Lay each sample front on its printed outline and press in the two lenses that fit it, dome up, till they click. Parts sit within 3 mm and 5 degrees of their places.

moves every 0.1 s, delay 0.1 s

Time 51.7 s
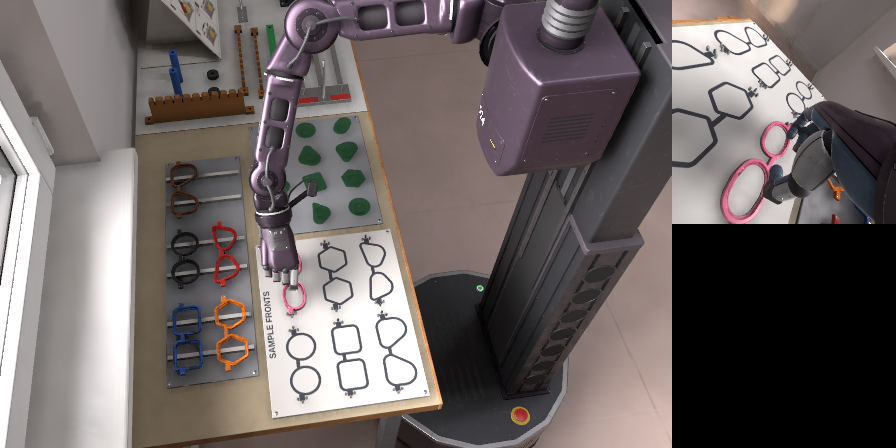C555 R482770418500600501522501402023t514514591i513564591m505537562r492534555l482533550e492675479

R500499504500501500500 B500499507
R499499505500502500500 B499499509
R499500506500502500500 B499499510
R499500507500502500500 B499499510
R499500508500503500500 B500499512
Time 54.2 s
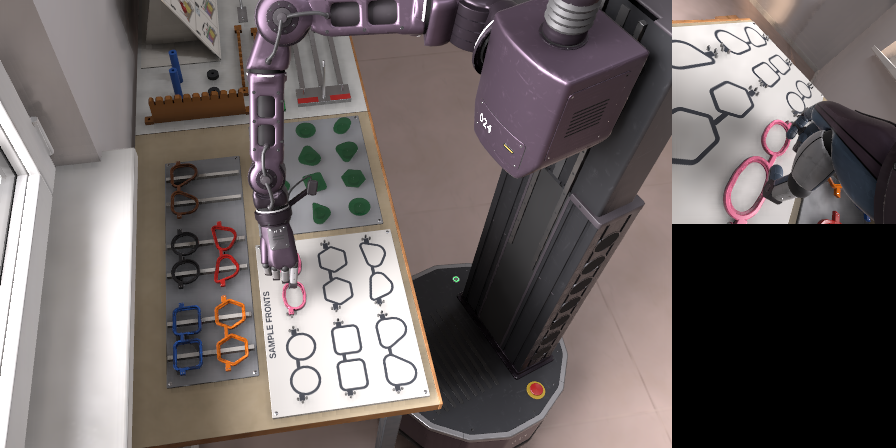C555 R481770419500600501521501402023t514514591i513564591m505537562r492534555l482533550e481672480

R496499518500506501500 B499497525
R496500517500505501500 B499497525
R496500516500505500500 B499497525
R496500517500505500500 B499497524
R496499517500505500500 B499497524
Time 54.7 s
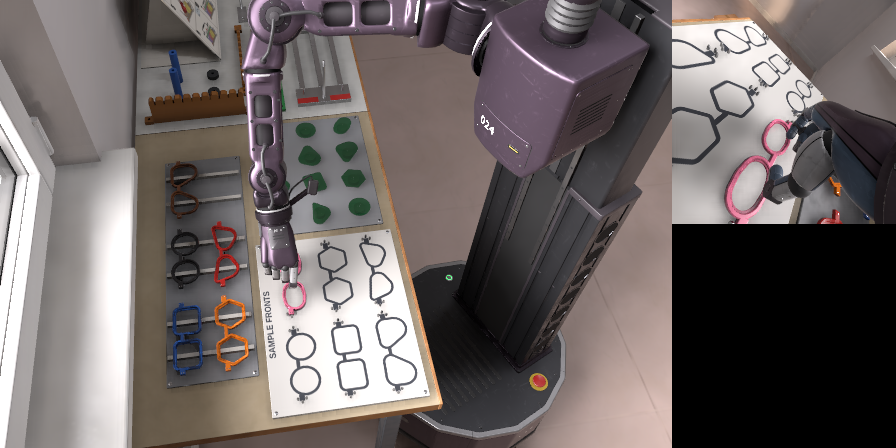C555 R481770419500600501520500402023t514514591i513564591m505537562r492534555l482533550e479672480

R496499516500505500500 B499497524
R496499516500505500500 B499497523
R496500515500505500500 B499497523
R497500515500504500500 B499497522
R498500515501504500500 B499497521
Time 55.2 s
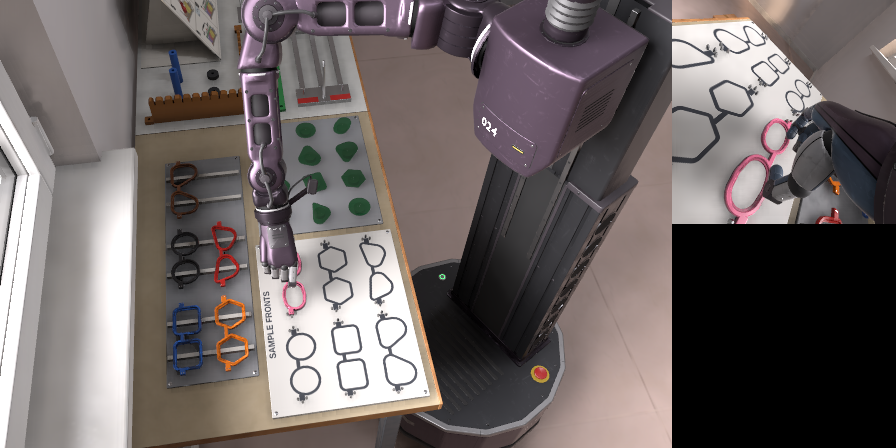C555 R481770419500600500520500402023t514514591i513564591m505537562r492534555l482533550e476672481

R497499514501504500500 B499497520
R497499513501504500500 B499498519
R497499513500504500500 B499498518
R498500512500504500500 B500498517
R498500511500504501500 B500498517
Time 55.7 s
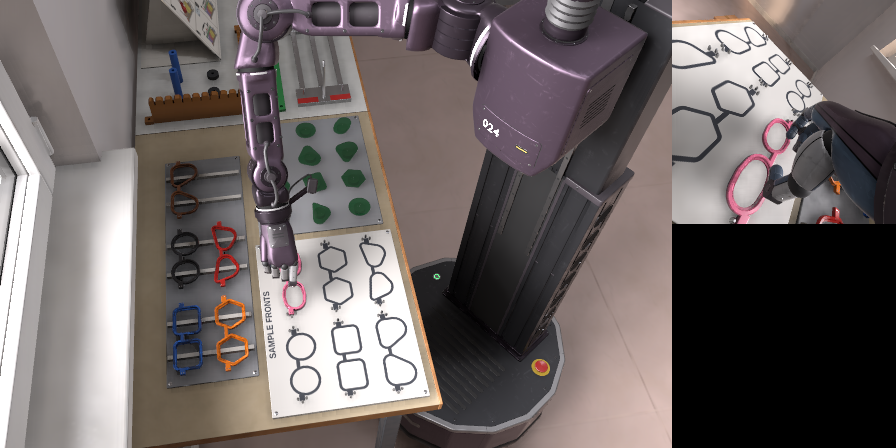C555 R481770419500600500520500402023t514514591i513564591m505537562r492534555l482533550e475672482

R497500510501503501500 B499498515
R498499509501503500500e502502514 B499498514
R499499509500503500500 B499498513
R499500509e502504513 B500499512
R499498506501502501500 B500499510
